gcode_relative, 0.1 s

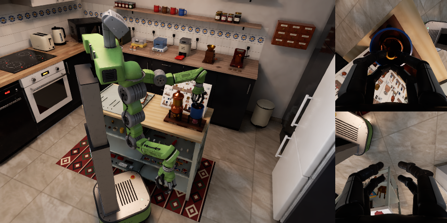R 150 -499 71, -9 -4 -100, 43 -90 0, 31, tips 18 -24 147, 18 23 146, -18 24 147, -18 -24 146. L 669 19 212, 0 -3 -100, -100 -6 0, 14, tips 19 15 146, 18 -16 146, -18 -5 146, -18 4 146. Base. Camera -207 -1132 1109, 39 72 -58, 90 -44 6

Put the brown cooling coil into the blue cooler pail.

T1 G91 G1 X0.0 Y0.0 Z0.0 A0.0 B0.0 C0.0 S30.8
T2 G91 G1 X-0.2 Y0.4 Z-0.3 A0.0 B0.0 C0.0 S0.0
T2 M100 (thumb) 0.0 3.5 2.5
T2 M100 (index) -0.5 -4.3 4.1
T2 M100 (middle) 0.0 -4.5 4.9
T2 M100 (ring) 0.0 3.5 4.5
